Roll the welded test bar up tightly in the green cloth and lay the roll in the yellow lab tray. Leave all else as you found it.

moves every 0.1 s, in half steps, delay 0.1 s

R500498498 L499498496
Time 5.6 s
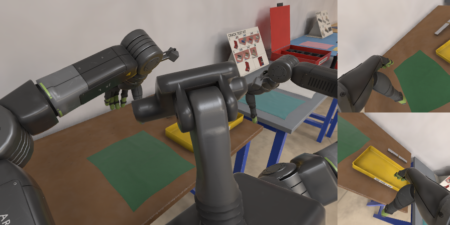C529 R566600428500600499439500579096t515488623i521606624m504606625r487607622l472604602e634559352 L472576393500600500561500421096t515512623i521394624m504394625r487393622l472396602e431548319

R501490496e505504503 L501490496
R501472494502500502500e514504510 L503472493502500502500e509478494
R503452493e521494515 L504452491e514458489
R503440493e520480519 L504438491e516446487
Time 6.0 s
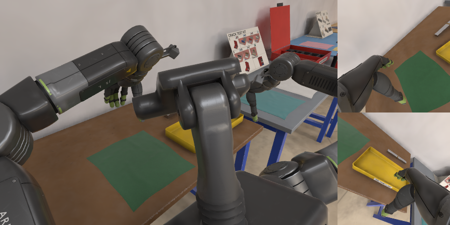C529 R566596428499600500439499579096t515488623i521606624m504606625r487607622l472604602e635559353 L472573392499600501561501421096t515512623i521394624m504394625r487393622l472396602e432546318

R501438496e514474524 L501438496e518446487
R498446498e510472523 L498448498e516452489
R496456501e507472519 L496458501e515456491
R496460501e507470517 L496462501e513460492
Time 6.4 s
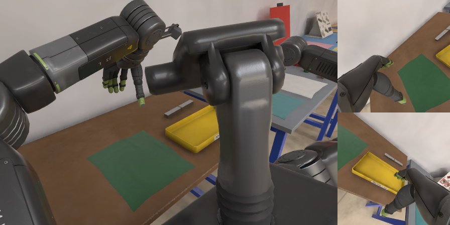C529 R567585427499600500439499579096t515488623i521606624m504606625r487607622l472604602e638555356 L473561391499600501561501421096t515512623i521394624m504394625r487393622l472396602e435535315

R496466501e507470515 L496470501e511462494
R498482500500500498500e504478513 L496484501500500498500e506472497
R498496500 L496498501
hold
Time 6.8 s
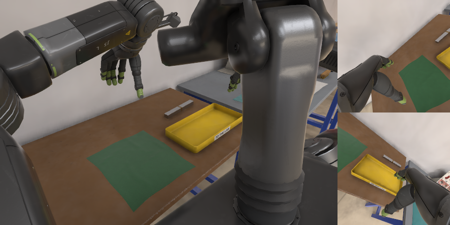C529 R566580428500600500439500579096t515488623i521606624m504606625r487607622l472604602e640549360 L472557392500600500561500421096t515512623i521394624m504394625r487393622l472396602e436528313

R498498498
hold
R499494496500500500500 L499494496
B500499500
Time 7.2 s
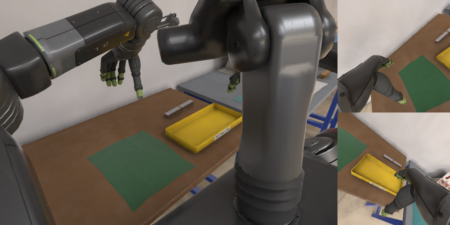C529 R566581428500600500439500579096t515488623i521606624m504606625r487607622l472604602e639549360 L472557393500600500561500421096t515512623i521394624m504394625r487393622l472396602e436528314

B499494501
B497484502
B495472503
B493461505
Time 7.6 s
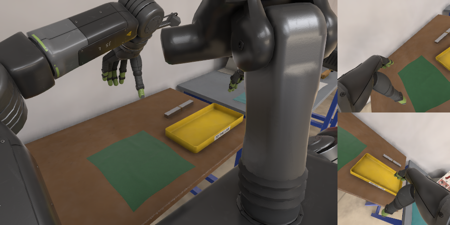C529 R568580430501600500439501579096t515488623i521606624m504606625r487607622l472604602e641549362 L474557394500600501562500421096t515512623i521394624m504394625r487393622l472396602e439528315

R508500501 B492453506
B491447507
B490443507
B489441507
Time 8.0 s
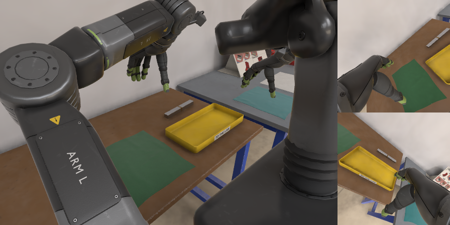C529 R584580440500600500437500578096t515488623i521606624m504606625r487607622l472604602e656549372 L491557403500600500563500422096t515512623i521394624m504394625r487393622l472396602e454528322

B490443507
L497496494500500500500 B491446507
B492451506
B493459505
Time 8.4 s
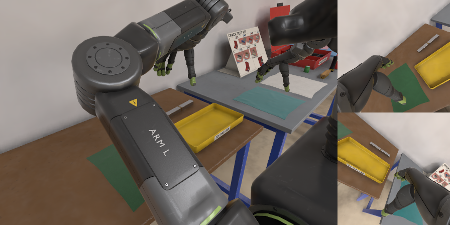C529 R604581454500600499436500577096t515488623i521606624m504606625r487607622l472604602e679549389 L511557414500600500565500424096t515512623i521394624m504394625r487393622l472396602e478528333

B494468504
B496479503
B498490501
hold
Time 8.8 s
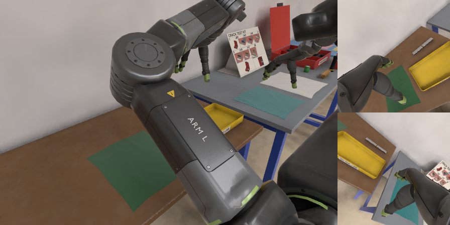C529 R611581459500600499435500576096t515488623i521606624m504606625r487607622l472604602e687549394 L519557418500600500565500424096t515512623i521394624m504394625r487393622l472396602e486528337

hold
hold
hold
hold
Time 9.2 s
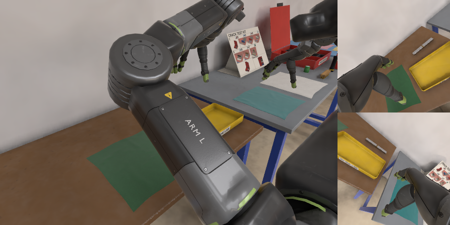C529 R610580458500600500435501576096t515488623i521606624m504606625r487607622l472604602e687549394 L518557418500600500565500424096t515512623i521394624m504394625r487393622l472396602e486528337

hold
hold
hold
R461510511t500504501i500495501m500495500r500495500l500497502 L475514472
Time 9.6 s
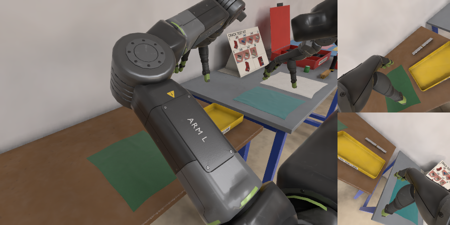C529 R610580458500600500435500576096t515488623i521606624m504606625r487607622l472604602e687549394 L518557418500600500565500424096t515512623i521394624m504394625r487393622l472396602e487528337

R427520525500498500500t500510501i500490501m500489500r500489500l500492504 L455528451
R421524526500496500500t500511501i500488501m500488500r500488500l500491504 L449530452
R443514520t500512500i500488500m500488500r500488500l501492504e452604586 L464520468500500498500
R462510515t500511500i500489500m500489500r500489500l501494503e439636582 L479512475
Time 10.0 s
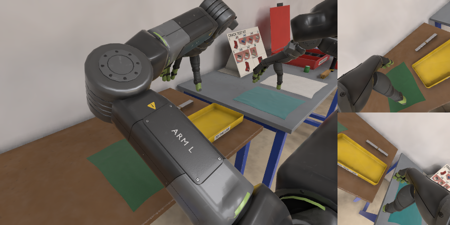C529 R599584463500600499434501575082t515498624i521594626m504595625r488595622l472596606e681557407 L511562411500600501565500424096t515512623i521394624m504394625r487393622l472396602e479530331

R468508512t500508501i500496500m500498500r500494500l500494502e428632574 L483510475
R470508512500500500500t500503500m500499500r500499500l500495502e436590552 L479512475
R456508514t500502500i500499500m500499500r500498500l500497501 L470514469
R431518523500496498500t500513499i500492500m500494500 L457526453
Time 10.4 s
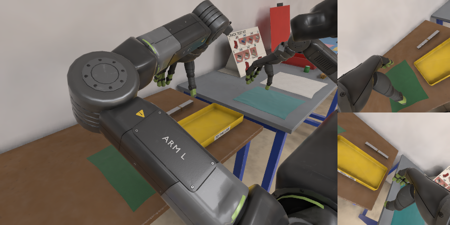C529 R592586466500600499434500575067t515507625i521588626m504590625r488588622l473588610e669580421 L507564407500600500565500424096t515512623i521394624m504394625r487393622l472396602e474532327

R408524531t500501500i500497500m500497500 L444534439502500498500
R399528536502496500500t500508500i500496500m500497500 L437538434
R399528536502496500500t500494500i500503500m500500499l500501499 L437538434
R401528536m500499500 L439536434500500500500
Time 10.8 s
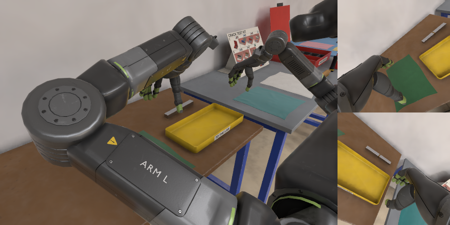C529 R574592473500600499432501573056t515513625i521583626m504585625r488586622l473588610e651589430 L496572395501600501565500424096t515512623i521394624m504394625r487393622l472396602e464537315

R403528536502498502500m500501500l500500499 L441536433
R403528538502496502500 L439538434
R403530538l500499501 L438538436500500498500
R403530538502496500500 L438538436
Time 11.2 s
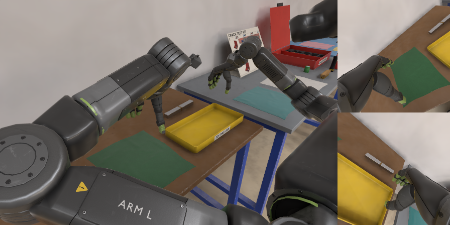C529 R554598481500600499430501572062t515508624i521585626m504586625r488586622l473588609e632593435 L484580383501600501565500424096t515512623i521394624m504394625r487393622l472396602e456545300

R403532538 L437538434e483536407
R403530538502498502500 L439538434502500500500
R403530540502498502500 L440538436
R401532540502496502500 L437538434
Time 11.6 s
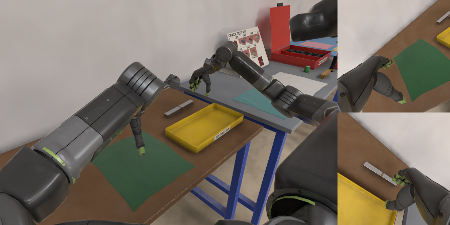C529 R535604488501600499429501570063t515508624i521585626m504586625r488586622l473588610e614593437 L471588370502600502565500424096t515512623i521394624m504394625r487393622l472396602e453553281

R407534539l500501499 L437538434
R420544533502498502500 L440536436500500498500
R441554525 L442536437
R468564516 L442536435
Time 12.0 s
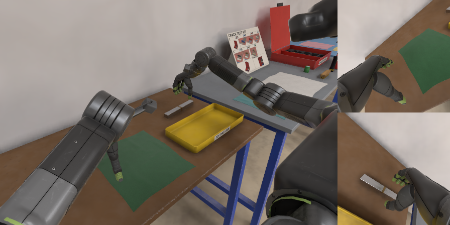C529 R515614496501600499427501568063t515508624i521585626m504586625r488586622l473588609e591588434 L457597356503600502565500424096t515512623i521394624m504394625r487393622l472396602e455563259

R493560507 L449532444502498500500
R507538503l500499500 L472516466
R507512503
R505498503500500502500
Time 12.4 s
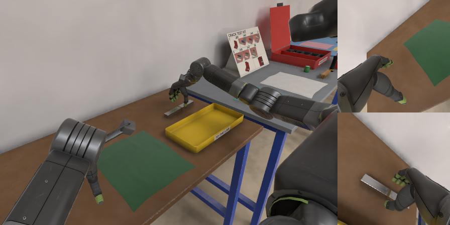C529 R514622497501600500427501569063t515508624i521585626m504586625r488586622l473588609e591592433 L450601348504600503566500425096t515512623i521394624m504394625r487393622l472396602e459567250

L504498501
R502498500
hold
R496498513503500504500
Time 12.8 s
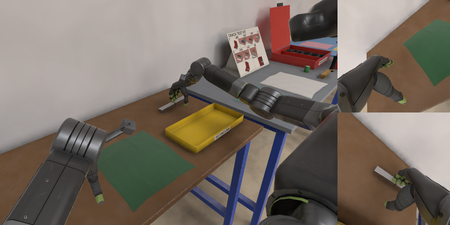C529 R514622497500600500427500568063t515508624i521585626m504586625r488586622l473587609e591592433 L450601348503600503566500425096t515512623i521394624m504394625r487393622l472396602e459567250

R486498533508500509500
R477496551510498512500
R471496556512498512500
R479496542510500510500
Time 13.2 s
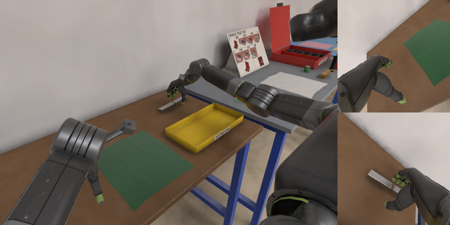C529 R510622505495600504427493568063t515508624i521585626m504586625r488586622l473587609e587589432 L450601348503600503566500425096t515512623i521394624m504394625r487393622l472396602e459567250

R489498520
hold
hold
hold
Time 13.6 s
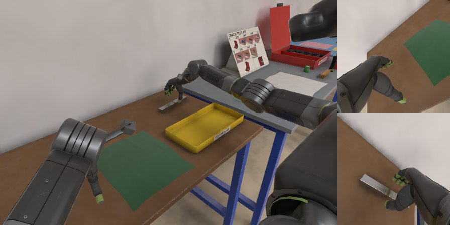C529 R507622509491599508427488568063t515508624i521585626m504586625r488586622l473587609e580583430 L450601348503600503566500425096t515512623i521394624m504394625r487393622l472396602e459567250

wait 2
R506496497
L502498500
R506496497
R504496497
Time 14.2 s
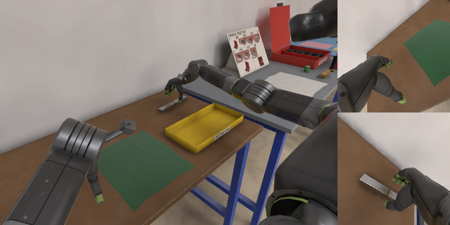C529 R508622509491599508427488568063t515508624i521585626m504586625r488586622l473587609e581584430 L450601348503600503566500425096t515512623i521394624m504394625r487393622l472396602e459567250

hold
hold
R503518504500498500500t500503500i500497500m500497500r500497500l500495500
R503536508t500505500i500496500m500495500r500495500l500493500
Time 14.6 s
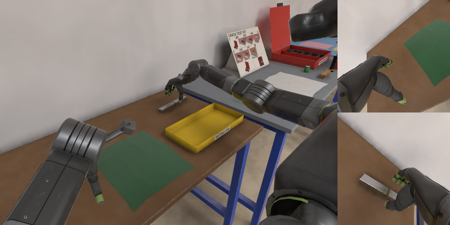C529 R508622509491599508427488568063t515508624i521585626m504586625r488586622l473587609e581584430 L450601348503600503566500425096t515512623i521394624m504394625r487393622l472396602e459567250

R503540506500498500500i500496500r500495500
R502528502t500504500i500495500m500495500r500495500l500494500
R502516498t500504500i500495500m500495500r500495500l500494500
Rt500504500i500495500m500495500r500495500l500494500
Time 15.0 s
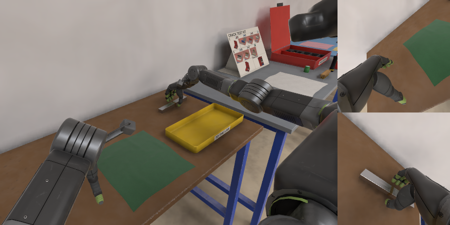C529 R508629510491599508426488567052t515513624i521580626m504580625r488580622l472579609e578582429 L450601349503600503566500425096t515512623i521394624m504394625r487393622l472396602e459567250

Rt500504500i500495500m500495500r500495500l500494500
Rt500504500i500494500m500495500r500495500l500494500
Rt500504500i500494500m500495500r500495500l500494500
Rt500504500i500494500m500495500r500495500l500495500
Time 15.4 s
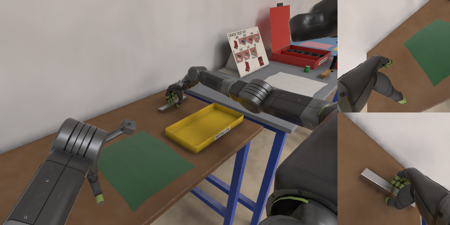C529 R508630510491599508426488567041t515518624i521573626m504574625r488573622l472571609e577583429 L450601348503600503566500425096t515512623i521394624m504394625r487393622l472396602e459567250

Rt500505500i500494500m500495500r500495500l500495500
Rt500505500i500494500m500495500r500495500l500495500
Rt500505500i500494500m500495500r500495500l500495500
Rt500505500i500494500m500495500r500495500l500496500
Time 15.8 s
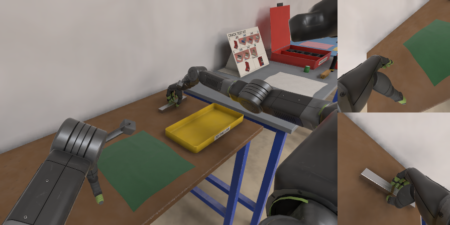C529 R508630510491599508426488567029t515523625i521566626m504567625r488567622l472565609e577583429 L450601348503600503566500425096t515512623i521394624m504394625r487393622l472396602e459567250

Rt500505500i500499499m500495500r500495500l500496500
Rt500505500i500500499m500500499r500500499l500496500
R506498497t500507498i500494498m500499499r500498499l500498500
Rt501518495i499486497m500495498r500497499
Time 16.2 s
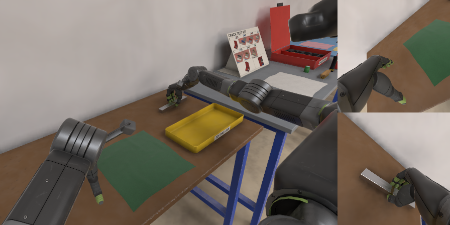C529 R508630510491599508426488567024t515527625i521566625m504565625r487565622l472560609e577583429 L450601348503600503566500425096t515512623i521394624m504394625r487393622l472396602e459567250

Rt502527490i499481494m500491497r500496499
Rt503529488i499480493m500490496r500495499
R504476497t503530488i499480493l500499500
R504440497
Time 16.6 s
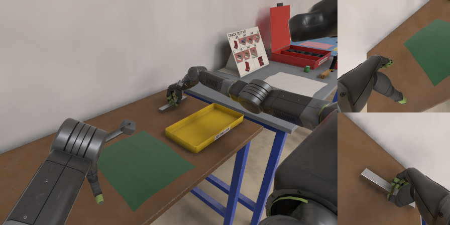C529 R508630510491599508426489567021t515529624i521564626m504564625r487565622l472559609e578583429 L450601348503600503566500425096t515512623i521394624m504394625r487393622l472396602e459567250

R498404488m501491497r501495498
R492388467502502502500r501496499
R486410435500504498500e535518514
R478450409e534536508
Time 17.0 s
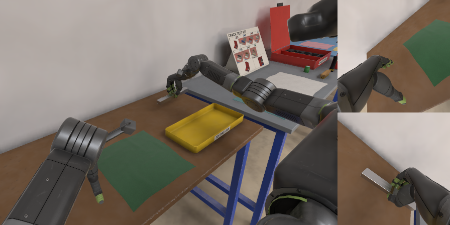C529 R507614506492599508427488568021t516528624i520564626m504563625r488562621l472558609e582583431 L450601349503600503566500425096t515512623i521394624m504394625r487393622l472396602e459567250

R468478390498502498500e525544502
R465492382498504500500e515546493
R466492380498504500500e503536491
R467490382t500530488i500480493e494528487
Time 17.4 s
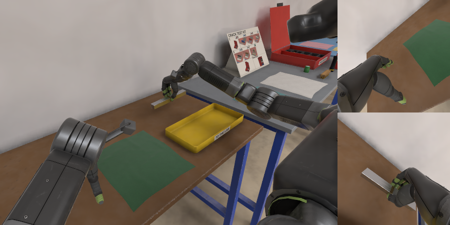C529 R501611485493599508429490570020t517528624i520564626m504563625r488562621l472558609e588592432 L450601349503600503566500425096t515512623i521394624m504394625r487393622l472396602e459567250

R466490380498502498500e483522485
R467490382498504498500e474518482
R467490382498504498500e468516481
R467490382498502498500e464512478
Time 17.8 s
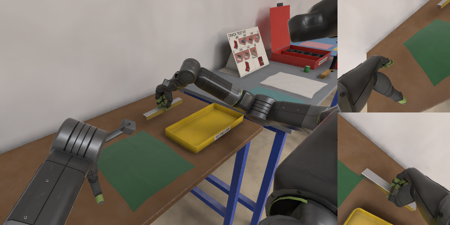C529 R493610459494600507431491572020t516528624i520563626m504563625r488562621l472558609e585598428 L450601348503600503566500425096t515512623i521394624m504394625r487393622l472396602e459567250

R466492380498502498500e457510473
R466492380498504498500e452508468
R467492382498504498500e449506464
R467494382498504498500e450494468
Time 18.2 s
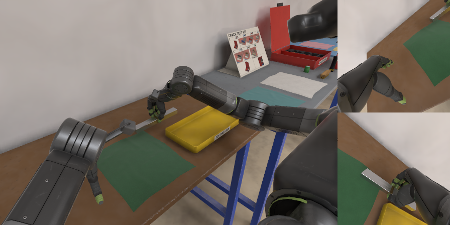C529 R487610438495600506433492573020t516528624i520563626m504563625r488562621l472558609e578600424 L450601348503600503566500425096t515512623i521394624m504394625r487393622l472396602e459567250

R467500384e452486472
R469512384498502500500e453494466
R470528392498502498500e454510457
R471542393498502498500e457520451
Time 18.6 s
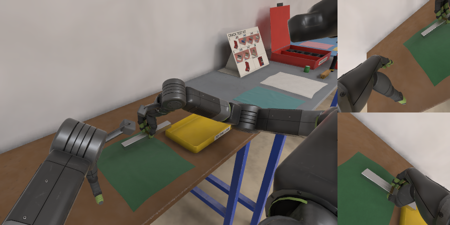C529 R480613415496600505434493575020t516528624i520563626m504563625r488562621l472558609e569599418 L450601348503600503566500425096t515512623i521394624m504394625r487393622l472396602e458567250

R477540415e467512461
R490520453e482502481
Rt499530488m500493497e495496497
hold
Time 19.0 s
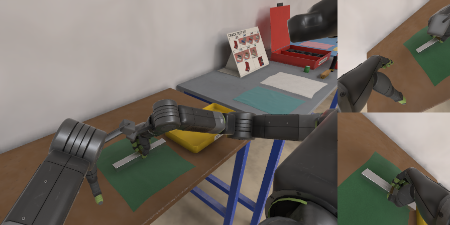C529 R476620401496600505434494575020t516528624i520563626m504563625r488562621l472558609e562602411 L450601348504600503566500425096t515512623i521394624m504394625r487393622l472396602e458567250

hold
R502492498
hold
R504502499
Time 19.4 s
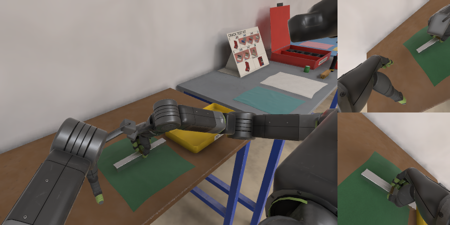C529 R476620401496600505434494575021t515528624i520563626m504563625r488563622l472558609e562602411 L450601349503600503566500425096t515512623i521394624m504394625r487393622l472396602e458567250

R505524503
R505542505498500500500
R505542503
R504526501
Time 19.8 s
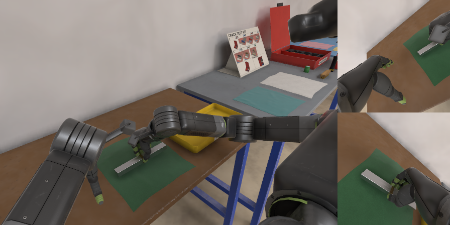C529 R476627402497600504434495575021t515528624i520563626m504563625r488563622l472558609e564605410 L450601348503600503566500425096t515512623i521394624m504394625r487393622l472396602e458567250

R502508500500500502500
hold
hold
hold
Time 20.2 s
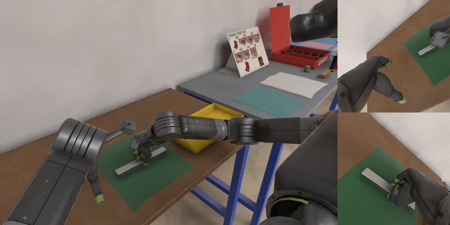C529 R476629402496600504434494575021t515528624i520563626m504563625r488563622l472558609e565607410 L450601348503600503566500425096t515512623i521394624m504394625r487393622l472396602e458567250

R504492499
R504488499500498500500
R502488500500492500500
R502490500500490500500
R502494500500492500500
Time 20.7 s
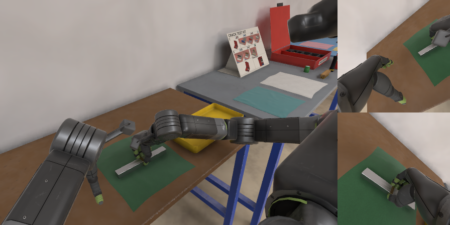C529 R476629402496600504432494573021t515528624i520563626m504563625r488563622l472558609e565607411 L450601349504600503566500425096t515512623i521394624m504394625r487393622l472396602e458567250

R502500500
hold
hold
hold
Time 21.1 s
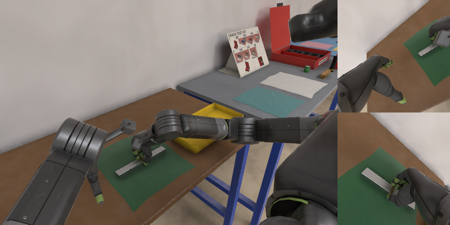C529 R476629402495600504430494572021t515528624i520563626m504563625r488563622l472558609e566607411 L450601348503600503566500425096t515512623i521394624m504394625r487393622l472396602e458567250

R502502500t499516496i501490497m500496499r500498499
R502500500t500501500i500500501m500499500r500499500
R504496499t500499500i500501500m500501500r500501500l500501500
R504484499t500498500i499501500m500502500r500502500l500502500
R508456501t500498499i499502499m500502499r500503500l500503500e492476510
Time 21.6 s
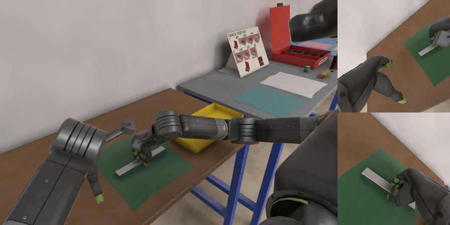C529 R476629402496600504430495572024t515527625i520565627m504564626r488564622l472559609e566607411 L450601348503600503566500425096t515512623i521394624m504394625r487393622l472396602e458567250

R518432499t500498499i500502499m500503499r500503500l500504500e493466516
R551434501500496498500t500494500i500508499m500508500r500508500l500512500e519464535
R586460503499492494500t500489500i501512499m500513500r500512500l500514501e549462560
R607480507499490492500t500485501i501516500m500515501r500513500l500519501e573452576
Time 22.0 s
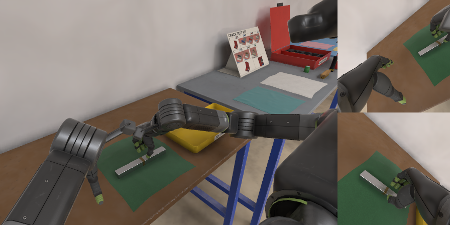C529 R480619402496600503430495571030t515524624i520568626m504568625r488568622l472564609e566602415 L450601348503600503566500425096t515512623i521394624m504394625r487393622l472396602e458567250

R613490506497488492500m500511500r500512500l501513500e580458571
R613490504497488492500r500508500e581478553
R606490501497490492500l501506499
R571492501497494492500
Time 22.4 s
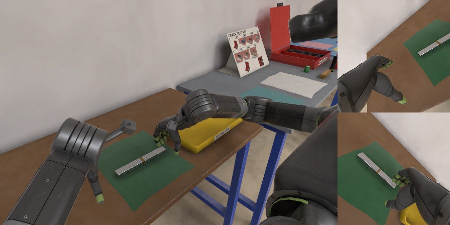C529 R501617403500600502424498566059t515510625i521584626m504583625r488583622l473583610e582595428 L450601349503600503566500425096t515512623i521394624m504394625r487393622l472396602e458567250

R533498500l500503500
hold
hold
hold
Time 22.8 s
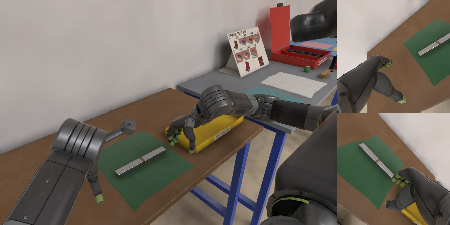C529 R510616403503600501423502564061t515509625i521584626m504584625r488584622l473587609e588595431 L450601348504600503566500425096t515512623i521394624m504394625r487393622l472396602e458567250

hold
Li501500500r500508501l500501501
Li502500500m501500500r500538496l502520507
Lm502500500r502563471l505552499
Li502500500r502555450l507563472
